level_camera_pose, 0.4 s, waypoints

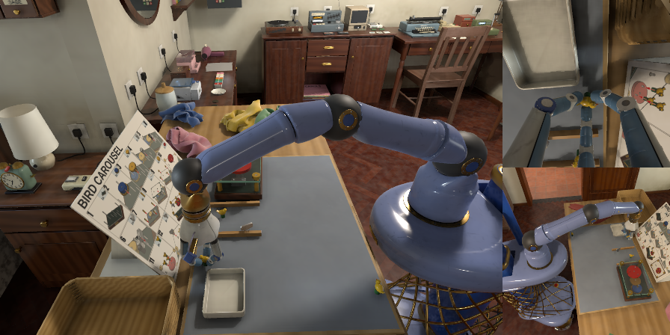R -129 612 475, 0 100 0, -83 0 56, 15, tips 0 -14 147, 15 8 147, -14 8 147. Base. Camera 648, -2 58 81, 100 3 0
R468653369500600500417500556015t500500500i500500500m500500500 B500500500

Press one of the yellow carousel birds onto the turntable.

R468653369500600500417500556000t500509496i489494494m511493494
